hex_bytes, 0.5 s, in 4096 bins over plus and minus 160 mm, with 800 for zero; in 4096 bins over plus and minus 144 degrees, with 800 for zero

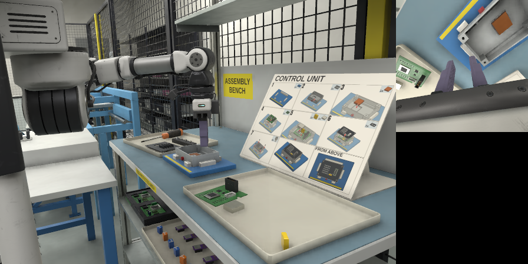R 9 200 851, 0 100 0, 7 0 100, 28. Base. Camera 1145, -1 20 98, 100 5 0

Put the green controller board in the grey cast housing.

5382787C17FD802A1ABEF800800800
